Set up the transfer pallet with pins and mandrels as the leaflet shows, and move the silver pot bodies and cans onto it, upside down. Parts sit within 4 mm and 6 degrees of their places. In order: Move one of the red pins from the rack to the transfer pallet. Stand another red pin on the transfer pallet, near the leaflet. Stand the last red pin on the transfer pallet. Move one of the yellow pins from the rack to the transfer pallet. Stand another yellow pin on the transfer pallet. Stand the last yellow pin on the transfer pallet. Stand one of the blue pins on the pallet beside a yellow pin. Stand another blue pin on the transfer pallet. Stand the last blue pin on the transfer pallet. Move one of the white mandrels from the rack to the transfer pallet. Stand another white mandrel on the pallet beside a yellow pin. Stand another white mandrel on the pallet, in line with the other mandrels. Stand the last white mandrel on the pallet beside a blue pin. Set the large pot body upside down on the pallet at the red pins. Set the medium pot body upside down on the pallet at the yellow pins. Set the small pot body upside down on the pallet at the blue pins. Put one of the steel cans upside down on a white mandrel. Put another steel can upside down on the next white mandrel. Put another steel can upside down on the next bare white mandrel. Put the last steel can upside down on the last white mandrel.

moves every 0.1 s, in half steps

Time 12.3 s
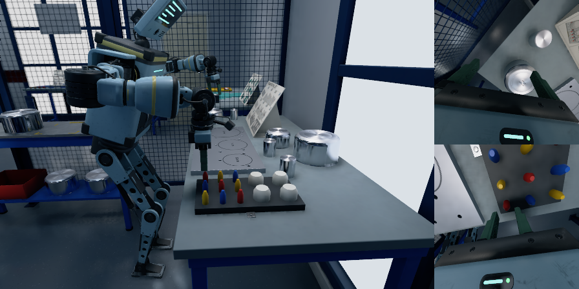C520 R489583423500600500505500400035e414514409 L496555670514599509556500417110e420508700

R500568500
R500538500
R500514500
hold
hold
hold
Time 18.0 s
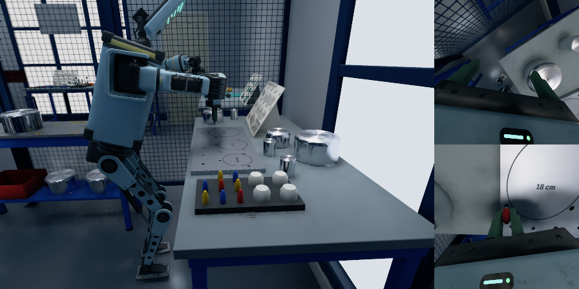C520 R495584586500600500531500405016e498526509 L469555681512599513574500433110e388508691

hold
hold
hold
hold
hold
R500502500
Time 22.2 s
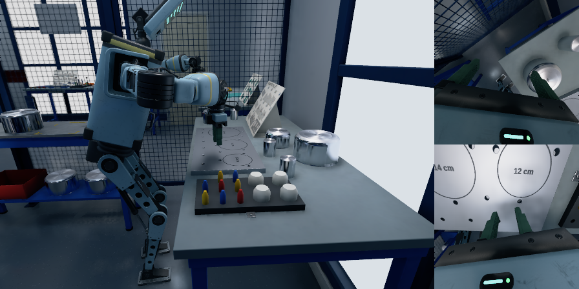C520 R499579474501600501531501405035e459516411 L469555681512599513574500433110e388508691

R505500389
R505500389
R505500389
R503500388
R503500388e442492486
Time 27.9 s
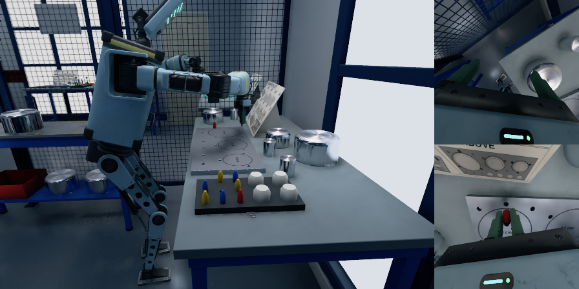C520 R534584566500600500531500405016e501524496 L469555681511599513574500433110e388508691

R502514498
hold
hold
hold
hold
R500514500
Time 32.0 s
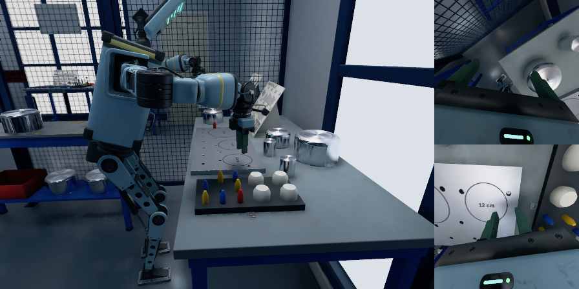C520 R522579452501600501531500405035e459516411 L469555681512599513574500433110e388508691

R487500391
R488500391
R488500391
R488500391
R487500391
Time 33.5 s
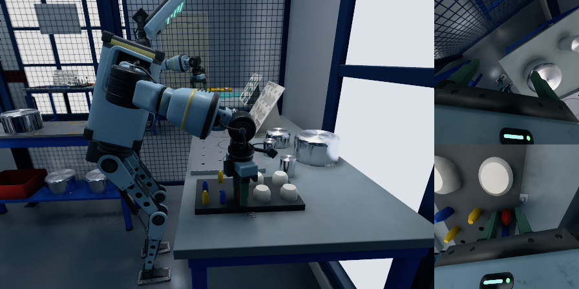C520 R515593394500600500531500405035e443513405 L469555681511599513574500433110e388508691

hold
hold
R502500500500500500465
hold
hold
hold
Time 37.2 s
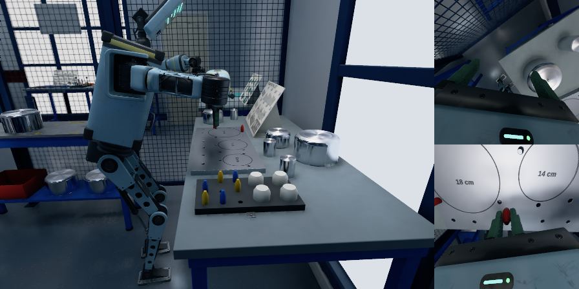C520 R497578540500600500531500405016e499523460 L469555681511599513574500433110e388508691

R494554540
R498548510
R500526500
hold
hold
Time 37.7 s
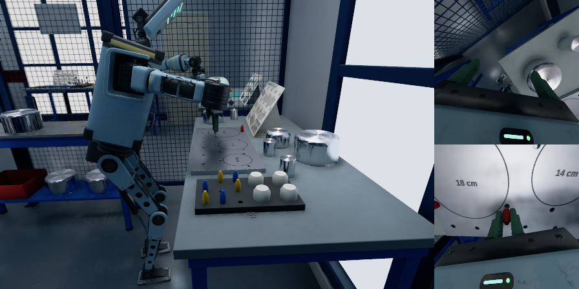C520 R496586543500600500531500405016e499528465 L469555681511599513574500433110e388508691

hold
R500500498
hold
hold
hold
R502510498e500496500
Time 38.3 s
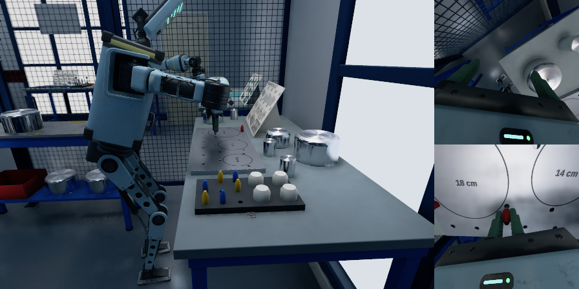C520 R496586542500600500531500405016e499528465 L469555681511599513574500433110e388508691

R503520497
R503524497
R500526498
R502524500
R500524498
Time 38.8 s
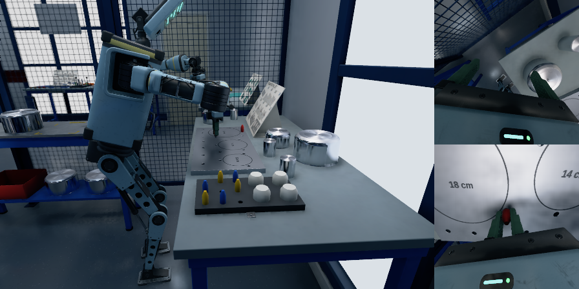C520 R497592542500600501531501405016e498530465 L469555681511599513574500433110e388508691

R500514498
hold
hold
R500502498498500500519
hold
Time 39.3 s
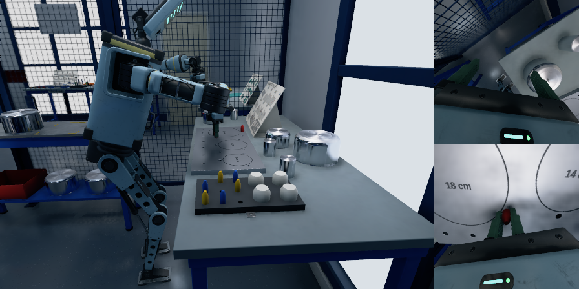C520 R497593542500600500531500405023e498531465 L469555681511599513574500433110e388508691

hold
R500500500
R500494500
R500464498
R500432490
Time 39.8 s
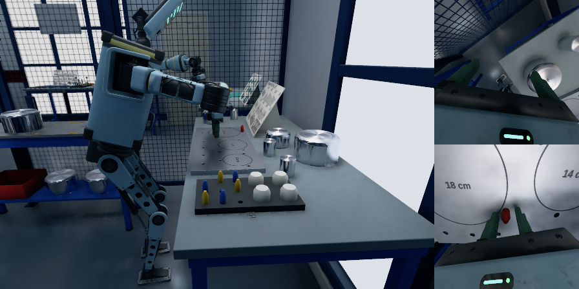C520 R497590542500600500531500405035e499530465 L469555681511599513574500433110e388508691

R499432459
R496450423
R495474401e466476401
R494492392e454482392
R495502390500500500500e443486394
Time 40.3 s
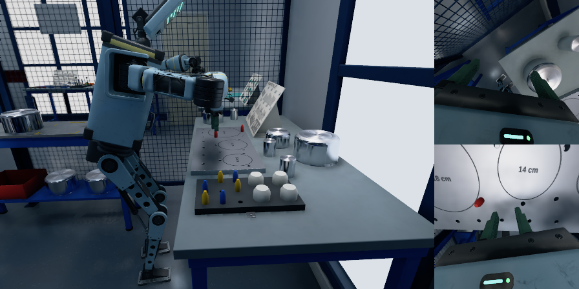C520 R496579522500600500531500405035e492523445 L469555681511599513574500433110e388508691

R494502392
R497498391
R495500390
R495502390
R495500390
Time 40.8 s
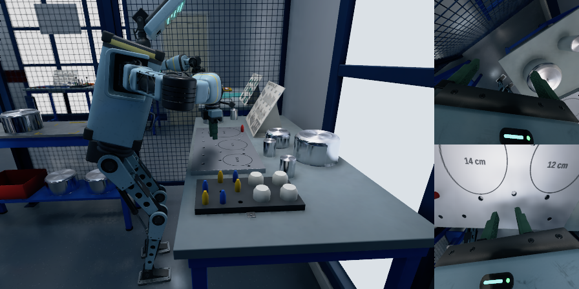C520 R495579492501600501531500405035e470519419 L469555681512599513574500433110e388508691

R495500390
R495500390
R497500391
R495500390
R495502390
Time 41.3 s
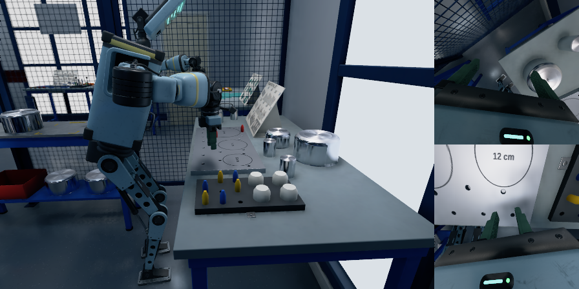C520 R493579463501600501531500405035e443513405 L469555681512599513574500433110e388508691

R495500390
R495500390e425486488
R495500390e436492494
R495500390e442492496
R495500390
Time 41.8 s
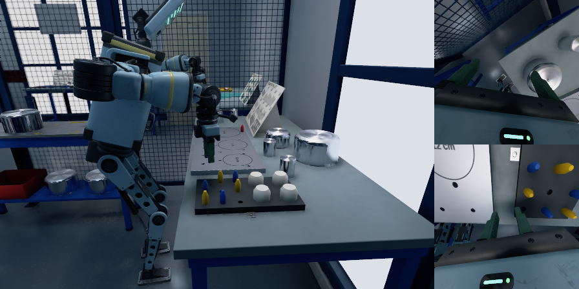C520 R492579433500600501531500405035e423508401 L469555681511599513574500433110e388508691

R497500391
R495504390
R494500392
R494504394e485502501
R496524405e500508500
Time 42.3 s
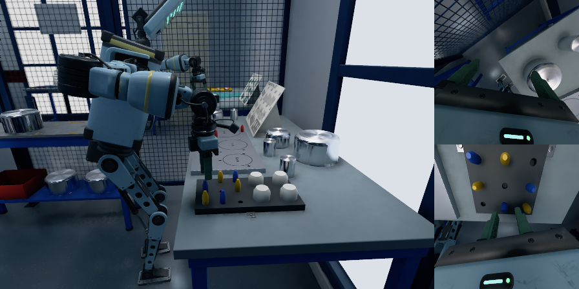C520 R491580404501600501531500405035e416506401 L469555681511599513574500433110e388508691

R498546422e515510499
R499560455
R499562485498500502500
R500540500
R502516502
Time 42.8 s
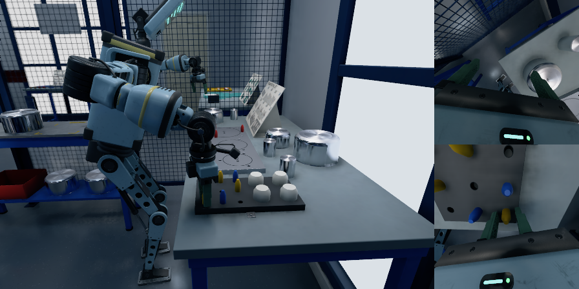C520 R490593393500600500531500405035e420508401 L469555681511599513574500433110e388508691

hold
hold
hold
R500500500500500500465
hold
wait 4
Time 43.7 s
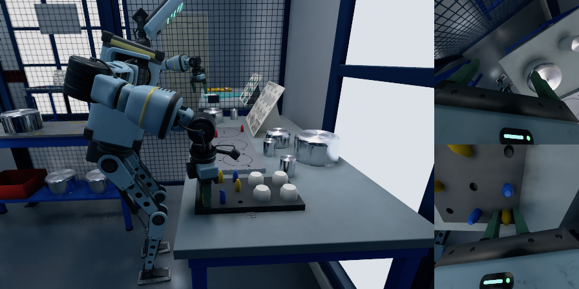C520 R491593393500600500531500405021e420508401 L469555681511599513574500433110e388508691

hold
hold
hold
hold
R500482500
R500452502
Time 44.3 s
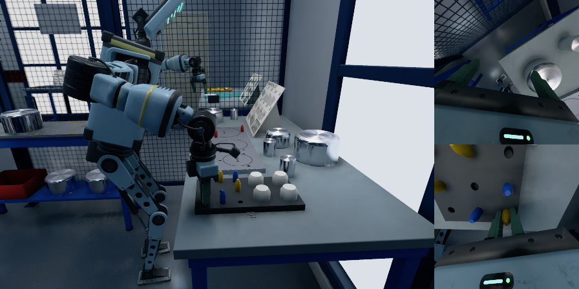C520 R491591393500600500531500405016e420508401 L469555681511599513574500433110e388508691

R501428513
R505418532
R514432558e492500500
R521462582e515510499
R528488598
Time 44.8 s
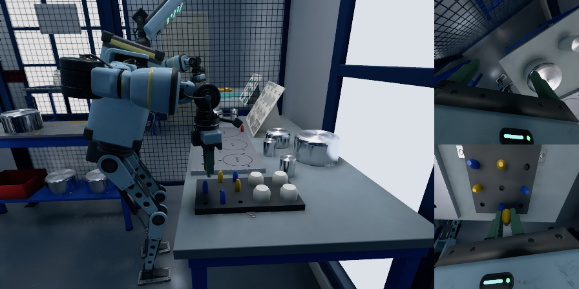C520 R494575407500600500531499405016e417507401 L469555681512599513574500433110e388508691

R529498602
R527500604
R527500604
R527500604
R527500604
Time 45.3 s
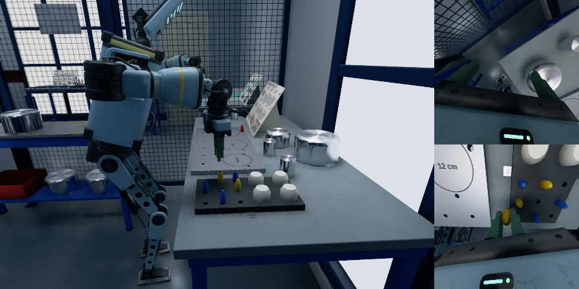C520 R501575435500600499531500405016e431509402 L469555681511599513574500433110e388508691

R527500604
R527500604
R527500602
R527500602502500498500
R527500604
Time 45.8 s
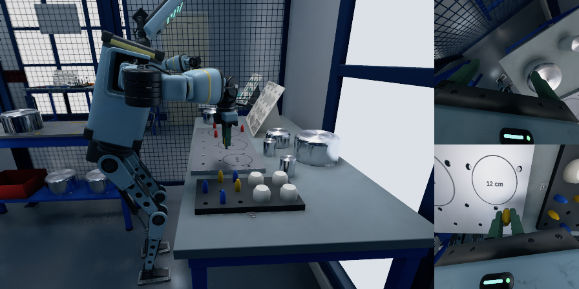C520 R509575463500600500531500405016e452514408 L469555681511599513574500433110e388508691

R527498604e586512545
R527498604
R527498602
R527502602
R527500604
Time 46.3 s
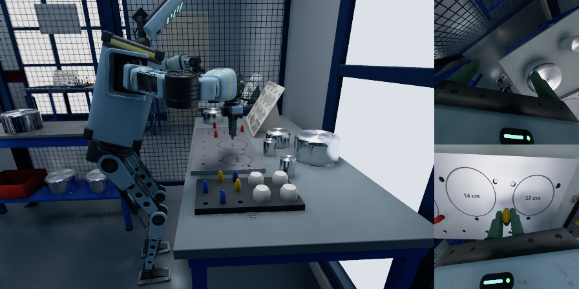C520 R516575491500600500531500405016e475518423 L469555681511599513574500433110e388508691

R527498604e574506577
R527498604e568502582
R527500602
R525500602
R526506600
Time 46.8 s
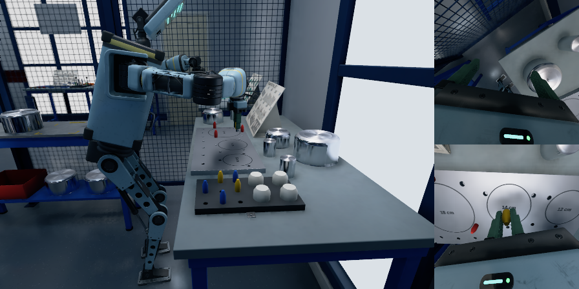C520 R523575519500600500531500405016e493520445 L469555681511599513574500433110e388508691

R525520595
R519538572
R509554537
R504548509e502516511
R500524498
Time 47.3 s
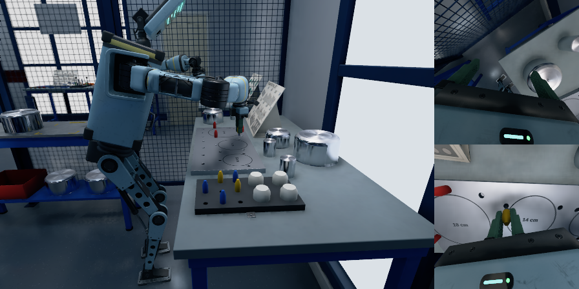C520 R526585532500600500531500405016e498525460 L469555681511599513574500433110e388508691

R500504498
hold
hold
hold
R500514502
R499528504
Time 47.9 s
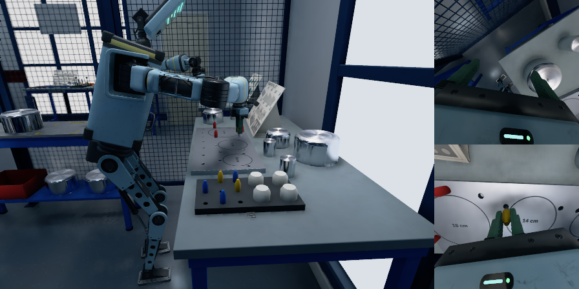C520 R526586532500600501531500405016e498526460 L469555681512599513574500433110e388508691

R500530502
R500526500
R500524500
R500522500
R500512500
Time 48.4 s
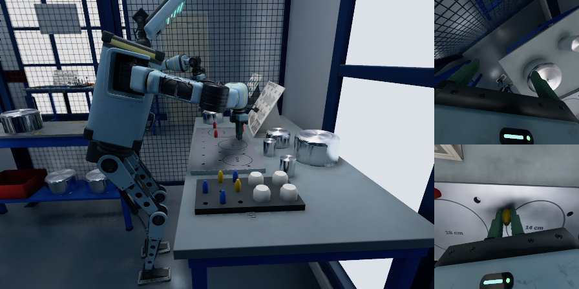C520 R526594532500600501531500405016e498529461 L469555681511599513574500433110e388508691

hold
hold
R500504500498500500519
hold
hold
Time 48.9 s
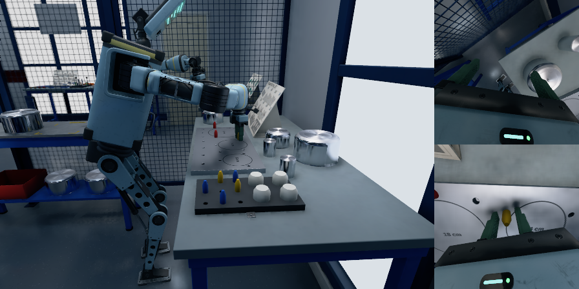C520 R526594532500600500531500405035e498530461 L469555681511599513574500433110e388508691

hold
R498482500
R497454495
R492438478502502500500
R484442450500504500500
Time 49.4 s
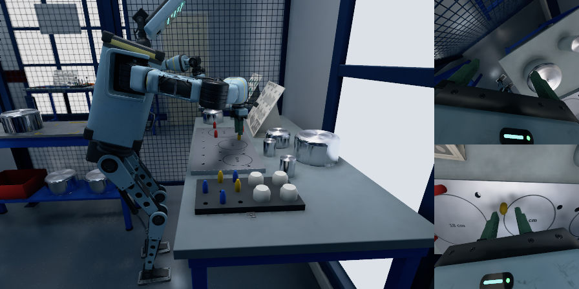C520 R525585529501600500530500405035e497526458 L469555681512599513574500433110e388508691

R475460425500504500500e474472429
R471476414500506500500
R468490409500506502500
R467496407500504502500
R469494407500504502500
